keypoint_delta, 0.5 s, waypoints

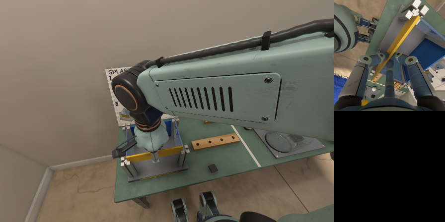R -39 388 173, 3 100 -3, -20 4 98, 1, tips 0 -10 146, 5 5 146, -6 5 145. Base. Head -12 48. Camera 574, 0 74 67, 100 0 0

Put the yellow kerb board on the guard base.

R500566500501500493498500508t500518490i482487485m518488487 E501500
